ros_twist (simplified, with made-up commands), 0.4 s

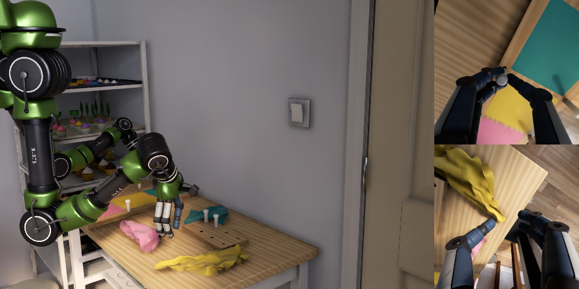R 339 -365 924, 0 0 -100, -84 -54 0, 38, tips 0 -28 145, 12 27 146, -12 27 147. L 592 317 853, 8 12 -99, 47 -88 -7, 0, tips 0 7 145, 12 -12 146, -12 -6 145. Base. Camera -204 -1303 1383, 59 78 -21, 80 -60 -3

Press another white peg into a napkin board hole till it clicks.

right_twist: {linear: {x: 0.000, y: 0.000, z: 0.000}, angular: {x: 0.00, y: 0.00, z: 0.00}}
right_gripper: {position: 0.038}
right_thumb: {thumb_x: 0.000, thumb_y: 0.000, thumb_z: 0.000}
right_index: {index_x: 0.000, index_y: 0.000, index_z: 0.000}
right_middle: {middle_x: 0.000, middle_y: 0.000, middle_z: 0.000}
left_twist: {linear: {x: -0.002, y: 0.001, z: -0.010}, angular: {x: -0.02, y: -0.03, z: 0.00}}
left_gripper: {position: 0.000}
left_thumb: {thumb_x: 0.000, thumb_y: 0.000, thumb_z: 0.000}
left_index: {index_x: 0.000, index_y: 0.000, index_z: 0.000}
left_middle: {middle_x: 0.000, middle_y: 0.000, middle_z: 0.000}
cmd_vel: {linear: {x: 0.000, y: 0.000}, angular: {z: 0.000}}
